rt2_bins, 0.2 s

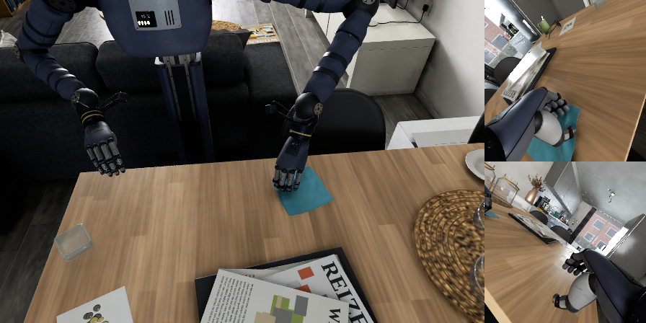R 351 -146 81, 45 26 -85, 80 30 52, 54, tips 15 13 124, 21 81 125, 4 81 125, -12 82 122, -28 84 109. L 390 315 15, 1 0 -100, -85 53 0, 30, tips 15 -26 124, 21 -71 125, 4 -70 125, -13 -69 122, -28 -71 109. Camera 985 172 722, -69 3 -72, 7 100 -3

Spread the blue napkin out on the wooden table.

0 123 129 125 128 128 128 113 128 128 128 128 128 128 128 128 128 128 128 128 128 128 128 122 95 128 128 126 119 168 128 128 128 127 127 128 128 128 128 128 128 128 128 128 128
